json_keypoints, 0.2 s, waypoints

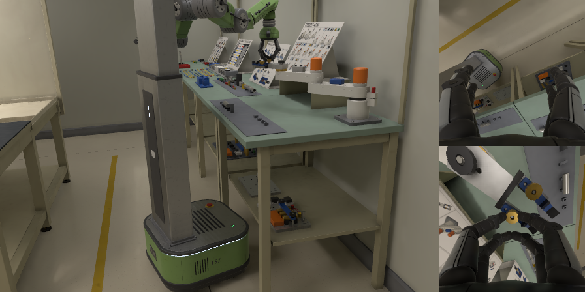R 452 4 1019, 5 7 -100, -82 57 0, 17, tips 19 -16 146, 18 17 146, -18 5 142, -18 -6 142. L 22 538 992, 0 0 -100, 68 73 0, 126, tips 18 74 147, 18 -74 147, -18 -74 147, -18 74 147. Base. Camera -643 -1604 1196, 42 85 -30, 89 -46 -4
{"right": {"points": [446.0, -3.8, 1138.9, 467.1, -6.1, 1019.4, 437.0, 14.9, 1019.3], "thumb": [18.7, -15.5, 146.0], "index": [18.4, 17.3, 146.1], "middle": [-18.4, 4.6, 141.8], "ring": [-18.4, -5.9, 141.7]}, "left": {"points": [21.2, 538.9, 1112.3, 71.6, 591.7, 992.3, -28.4, 485.2, 992.3], "thumb": [18.4, 74.0, 146.6], "index": [18.4, -74.1, 146.5], "middle": [-18.4, -74.1, 146.5], "ring": [-18.4, 74.0, 146.6]}, "base": [0.0, 0.0, 0.000]}

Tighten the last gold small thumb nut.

{"right": {"points": [448.5, -5.1, 1139.5, 463.1, -10.2, 1019.9, 451.8, 9.4, 1019.9], "thumb": [18.7, -1.6, 141.0], "index": [18.4, -3.9, 138.1], "middle": [-18.4, -2.5, 138.7], "ring": [-18.4, 1.2, 139.5]}, "left": {"points": [21.6, 539.2, 1112.0, 72.0, 592.1, 992.0, -28.1, 485.7, 992.0]}, "base": [0.0, 0.1, 0.000]}
